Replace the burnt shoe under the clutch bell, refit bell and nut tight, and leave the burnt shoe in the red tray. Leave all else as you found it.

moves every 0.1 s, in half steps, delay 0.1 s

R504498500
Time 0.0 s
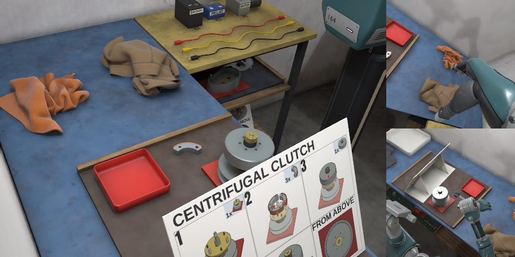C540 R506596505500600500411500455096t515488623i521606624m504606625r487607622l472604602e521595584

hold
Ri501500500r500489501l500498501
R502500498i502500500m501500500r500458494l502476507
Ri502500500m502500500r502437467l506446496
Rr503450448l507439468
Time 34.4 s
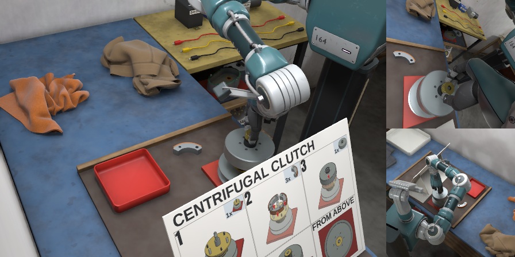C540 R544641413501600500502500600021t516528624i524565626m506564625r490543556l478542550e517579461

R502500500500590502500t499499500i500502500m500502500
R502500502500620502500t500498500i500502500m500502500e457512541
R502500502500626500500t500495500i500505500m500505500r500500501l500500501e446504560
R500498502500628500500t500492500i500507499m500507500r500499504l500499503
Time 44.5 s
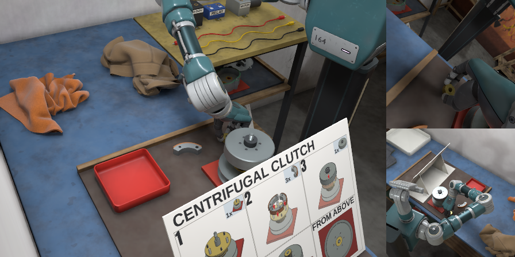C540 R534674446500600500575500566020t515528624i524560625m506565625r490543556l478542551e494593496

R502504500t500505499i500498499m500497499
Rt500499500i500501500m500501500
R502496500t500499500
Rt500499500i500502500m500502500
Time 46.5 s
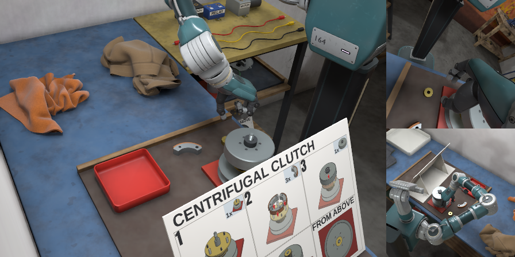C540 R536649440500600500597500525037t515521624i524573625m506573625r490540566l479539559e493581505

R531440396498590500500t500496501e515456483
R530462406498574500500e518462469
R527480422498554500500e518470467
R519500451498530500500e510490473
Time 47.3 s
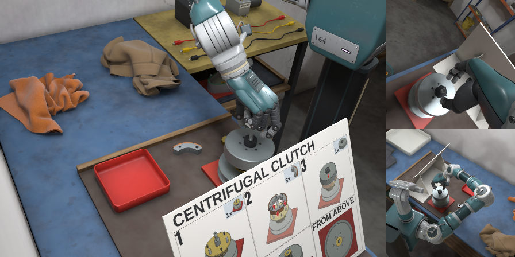C540 R544636413500600500587500451041t515519624i524575625m506574625r490540566l479539559e497569498

hold
R502512500
R502524500
R504536500
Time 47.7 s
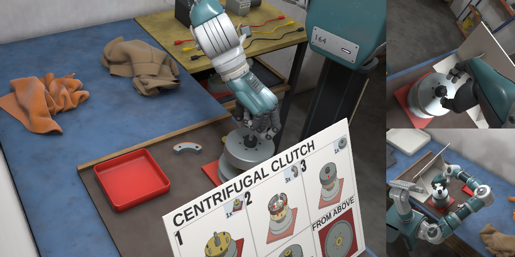C540 R544638413500600500587500452041t515519624i524575625m506574625r490540566l479539559e497570498

R504538500t500504500i500498500m500498500
R504530500t500506500i500496500m500496500
R502518502
R502508502t500505500i500496500m500496500
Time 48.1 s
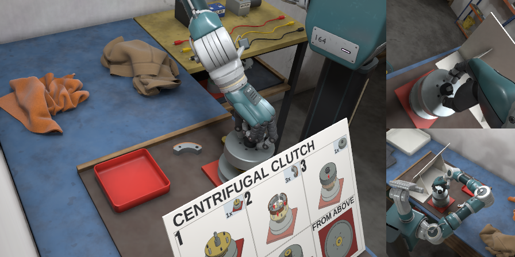C540 R544645413500600500588500452034t515523624i524572625m506572625r490540566l479539559e496574496

Rt500504500i500496500m500496500
Rt500504500m500496500
Rt500499500i500496501m500496501
R504498500m500496501
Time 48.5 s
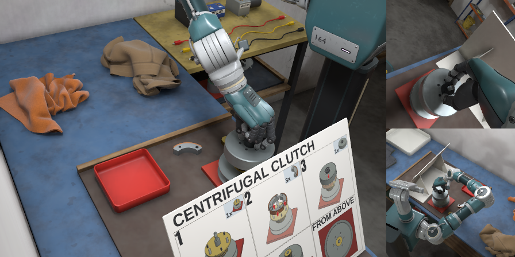C540 R544645413500600500588500452026t515527625i524568625m506567625r490540566l479539559e496575496

Ri500495500m500501500
Ri500493499
R502496500i500495499
R502494500t501509498i499495498m500494498r500500499l500500499e504492498
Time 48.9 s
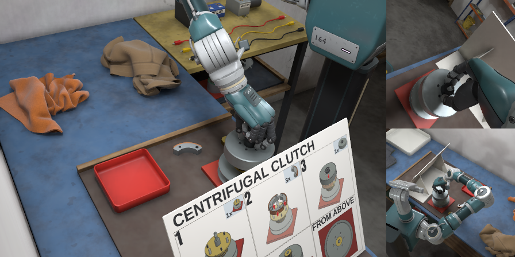C540 R544645413500600500588500452026t515525625i524564626m506568625r490540566l479539559e496574496

R502488500t501516496i499494498m500490497r500500497l501500497
R502480498t501518495i499492497m500490497
R502468500t501519494i498490497m500491497r500500497l501501497
R502456502t502521493i498489496m500489496r500500497l501500497
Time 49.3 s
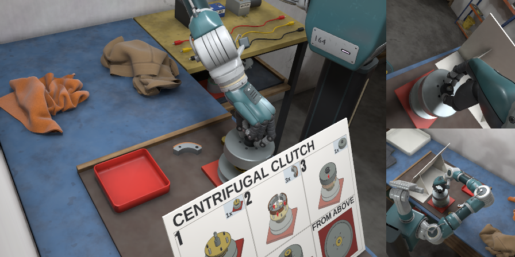C540 R544644413500600500588500452022t515527624i524563625m506565625r490540564l479539557e497573496

R504446502t502524492i498488496m499488495l500500498
R504436500t502526491i498486495m499486494r500500497l500500498e506472506
R504436500l500500498e508470505
R504448498t502527490r500501497l500501498
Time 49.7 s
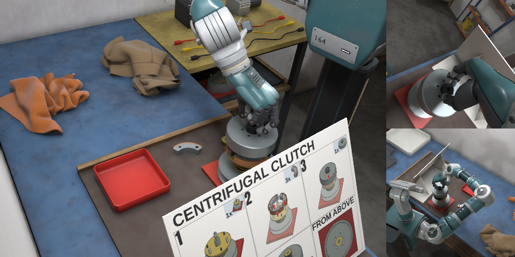C540 R544632413500600500588500452021t515528624i524562625m506565625r490540560l479539554e497569498

R504468500l500501498
R504484500
R502492500r500501498l500501499
hold
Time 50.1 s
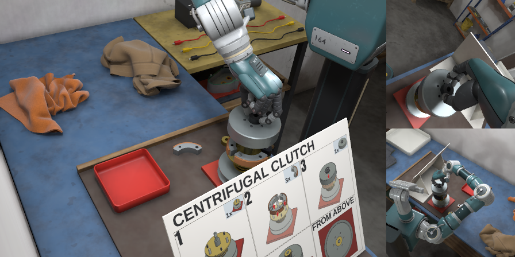C540 R544627413500600500588500452021t515528624i524562625m506565625r490541558l479540552e498566499

hold
Rr499501499l500501499
R502492498
R498486494500504500500
R485484483500512500500
R468490468500524502500
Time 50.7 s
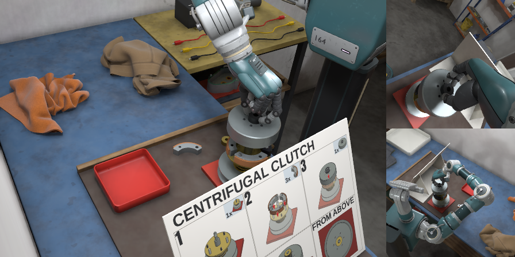C540 R543626413500600500587500451021t515528624i524562625m506565625r490542556l478542550e498565499

R448504449500542502500e507490489
R433518432500564500500e513482483
R426532423500580500500e520474475
R426548421500588502500e523478462
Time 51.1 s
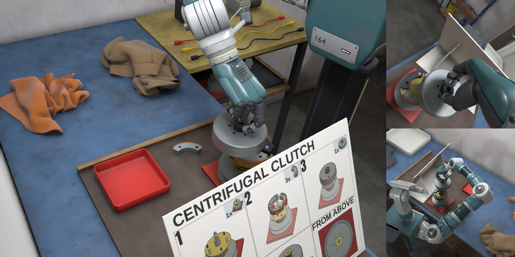C540 R533627403500600501570500429021t515528624i524562625m506565625r490542556l478542550e500563497

R437566430498590502500e527484452
R454584445498586502500e544474435
R471588464498572502500
R485576481498554502500e571460421
